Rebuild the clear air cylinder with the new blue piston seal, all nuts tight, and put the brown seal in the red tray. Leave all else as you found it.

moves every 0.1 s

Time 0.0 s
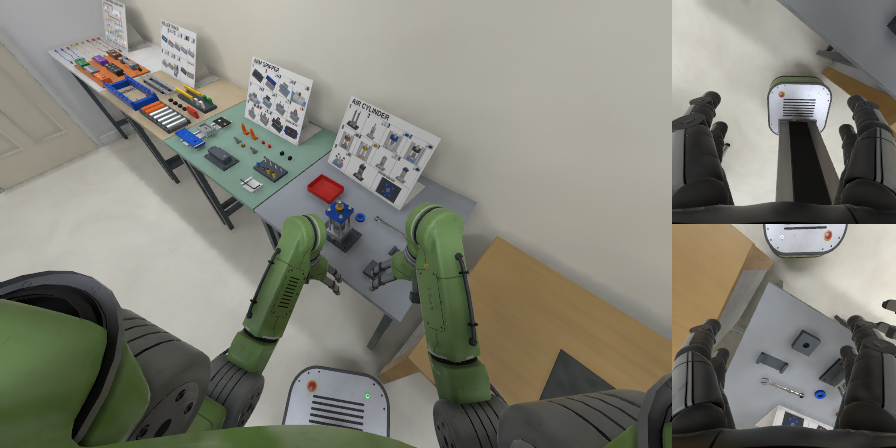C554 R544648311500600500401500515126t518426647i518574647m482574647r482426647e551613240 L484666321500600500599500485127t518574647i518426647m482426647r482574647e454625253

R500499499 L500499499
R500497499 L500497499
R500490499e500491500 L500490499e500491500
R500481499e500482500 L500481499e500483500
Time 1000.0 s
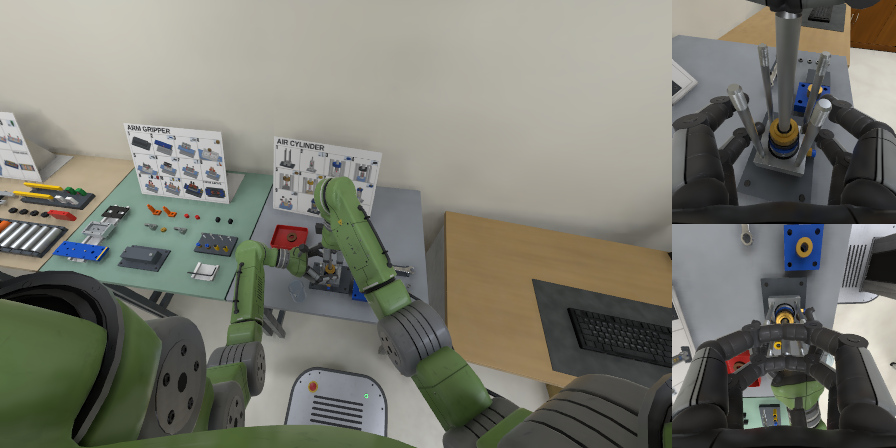C554 R501660340500600499485499401000t518495629i518504630m482506630r482496630e534613272 L498682341590542505506500400073t518544647i518456647m482470647r482530647e452640263

R501504499
R501506498
R501508498
R501510498r500529474
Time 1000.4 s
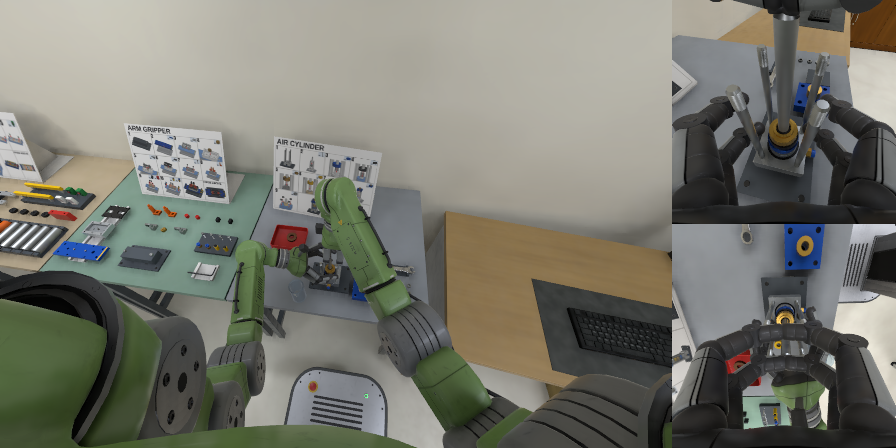C554 R501660341499600500485500401000t518495629i518504630m482506630r482496629e534613273 L498682341590542505506500400073t518544647i518456647m482470647r482530647e452640263

R501512498
Rm500471475
Rr500529475
hold
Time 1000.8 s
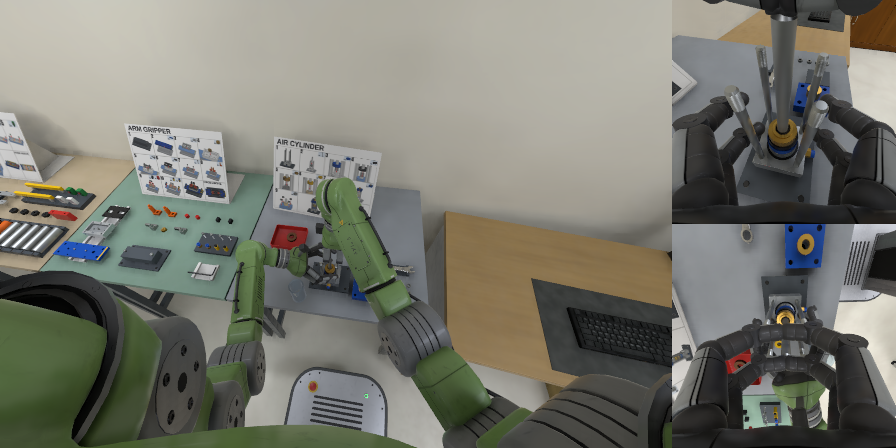C554 R501661341498600500485500401000t518495629i518504630m482506629r482496629e534613273 L498682342590542505506500400073t518544647i518456647m482470647r482530647e452640264

hold
Lm500512500r500488500
hold
Lm500510500
Lm500510499r500494499
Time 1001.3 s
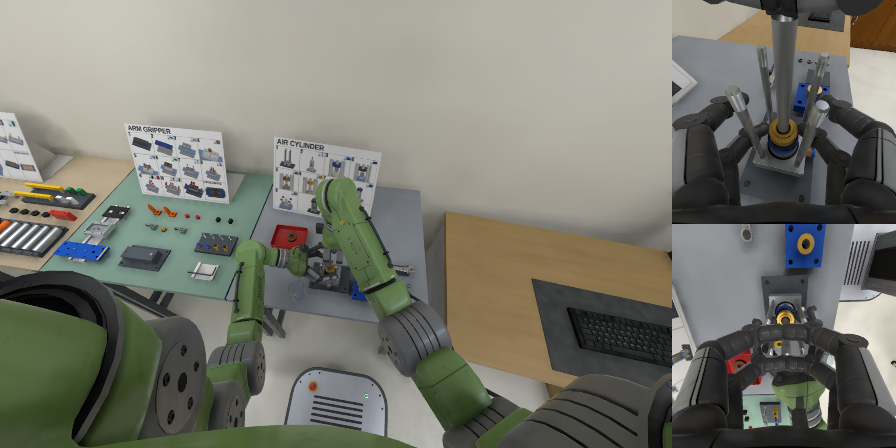C554 R501660341498600500485500401000t518495629i518504630m482506629r482496629e534613273 L498682342590542505506500400073t518544647i518456647m482477648r482522648e452640264

Lm500514498r500490498
Lm500516497r500487496
L500500499m500518496r500483495
Lm500520493r500480493
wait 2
L500500500500505500500
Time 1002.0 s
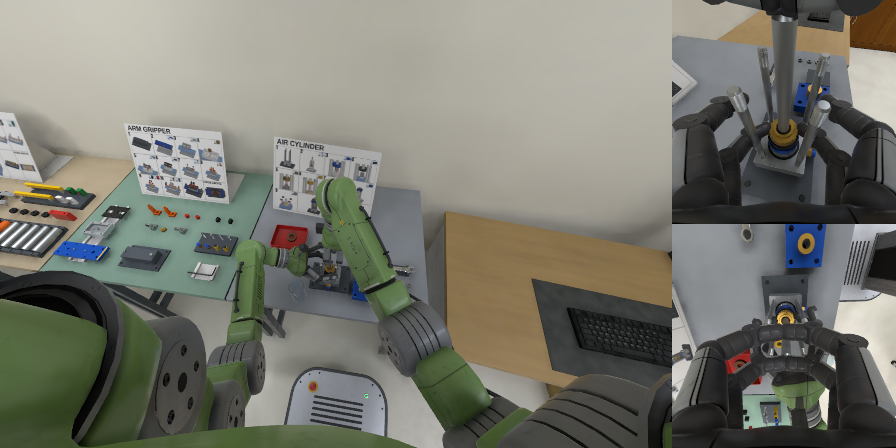C554 R501660341498600500485500401000t518495629i518504630m482506629r482496629e534613273 L498682342590542504505500400073t518544647i518456647m482478648r482521648e452640264

L500500500500510500500
L500500500500508500500
hold
L500500500499501500500
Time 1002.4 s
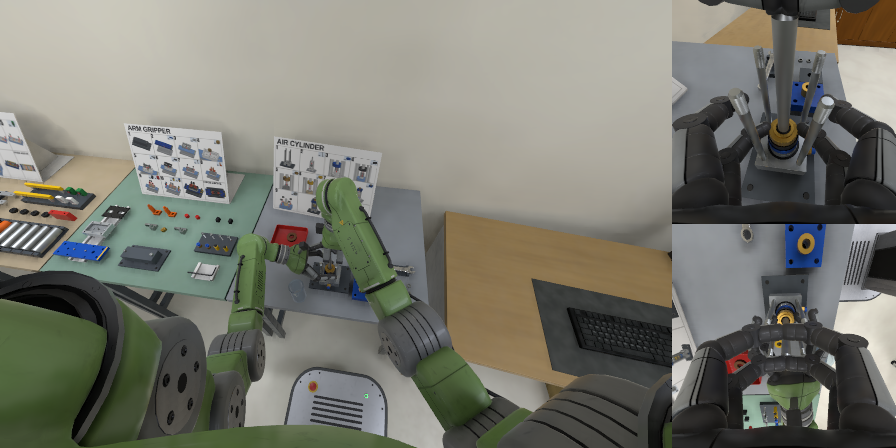C554 R501660341498600500485500401000t518495629i518504630m482506629r482496629e534613273 L498682341591542496496500400073t518544647i518456647m482479648r482521648e451639269

hold
hold
L500500500500506500500
L500500501500511500500
